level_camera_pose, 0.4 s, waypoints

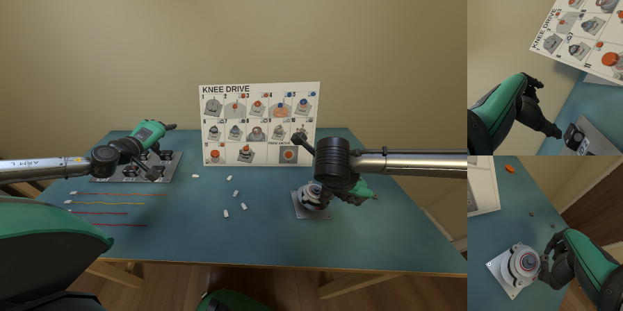R 246 384 232, 0 100 -1, 94 0 34, 6, tips 15 31 107, 19 60 108, 6 44 66, -10 41 58, -22 41 53. L -253 320 450, -7 70 71, -51 59 -63, 69, tips 15 12 123, 15 -101 125, 7 -43 75, -10 -40 66, -21 -39 60. Base. Head 22 36. Camera 452, -3 68 74, 100 5 0
R562596308500600499594500534006t500500500i500500500m500500500r500500500l500500500 L437580363493570571449559437069t500500500i500500500m500500500r500500500l500500500 B500500500 E500500

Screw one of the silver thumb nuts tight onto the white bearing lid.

R562596309500600499529501596008t501499499i500502500l501500500 L437580363493570571449559437070i500496499r500500499
